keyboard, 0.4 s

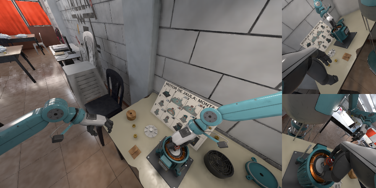R 171 490 192, 0 100 0, -99 0 -17, 15, tips 17 25 107, 17 67 108, 7 45 64. L -194 445 246, 0 100 0, -93 0 -37, 48, tips 15 -16 125, 24 -78 125, 6 -79 126. Base. Camera 1431, 0 63 78, 100 0 0

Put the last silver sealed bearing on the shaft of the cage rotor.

R> r1 thumb 0 -7 2 index -1 9 3
